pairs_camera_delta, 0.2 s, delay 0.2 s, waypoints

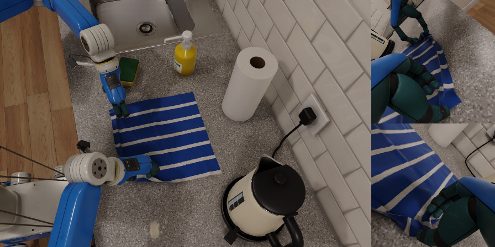R -131 145 825, -7 47 88, 92 -31 24, 33, tips 15 22 124, 21 71 125, 4 71 125. L -214 -49 921, -6 47 88, -49 -78 38, 33, tips 16 -23 124, 21 -71 125, 4 -70 125. Base. Camera 829, 7 -47 -88

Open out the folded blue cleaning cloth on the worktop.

R: position x=-12 y=+15 z=-8 rotation rx=-0.1 ry=-0.3 rz=-0.6 grip=+1 thumb thumb_x=+0 thumb_y=+0 thumb_z=+0 index index_x=+0 index_y=+0 index_z=+0 middle middle_x=+0 middle_y=+1 middle_z=+0 | L: position x=-14 y=+0 z=+0 rotation rx=+0.0 ry=-0.3 rz=-0.7 grip=+1 thumb thumb_x=+0 thumb_y=+0 thumb_z=+0 index index_x=+0 index_y=+0 index_z=+0 middle middle_x=+0 middle_y=-1 middle_z=+0 | base forward=+0 left=+0 turn_left=+0.0
